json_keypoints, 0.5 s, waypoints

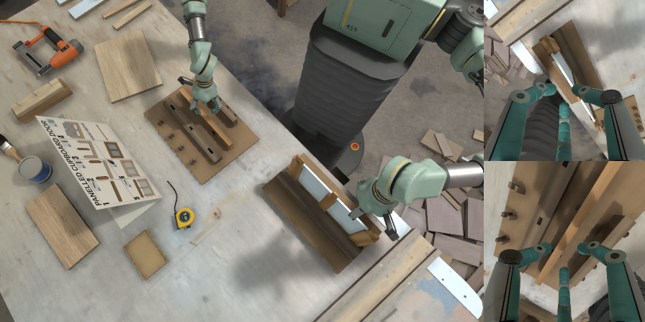R 450 -392 118, 16 -4 -99, -95 26 -16, 47, tips 0 -32 147, 27 16 146, -27 15 147. L 537 245 348, 0 1 -100, 96 -27 0, 30, tips 0 23 146, 20 -11 146, -20 -11 147. Base. Camera 832 103 1157, -25 -23 -94, -57 82 -4
{"right": {"points": [431.7, -386.7, 236.8, 482.4, -400.1, 123.8, 418.6, -383.0, 113.0], "thumb": [0.0, -31.6, 146.7], "index": [27.1, 16.1, 146.4], "middle": [-27.1, 15.4, 146.6]}, "left": {"points": [536.0, 244.0, 467.8, 560.4, 237.9, 347.9, 512.8, 251.4, 347.7], "thumb": [0.0, 22.6, 146.5], "index": [20.0, -11.3, 146.5], "middle": [-19.8, -11.2, 146.8]}, "base": [0.0, 0.0, 0.000]}

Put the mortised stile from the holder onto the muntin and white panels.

{"right": {"points": [428.9, -400.5, 186.3, 480.3, -414.5, 73.7, 416.7, -397.6, 62.4], "thumb": [0.0, -31.7, 146.7], "index": [27.3, 16.5, 146.3], "middle": [-27.5, 15.4, 146.5]}, "left": {"points": [536.0, 246.2, 466.4, 560.4, 240.0, 346.5, 512.6, 253.5, 346.4], "index": [20.1, -11.2, 146.4], "middle": [-20.0, -11.3, 146.8]}, "base": [0.1, -0.2, 0.000]}
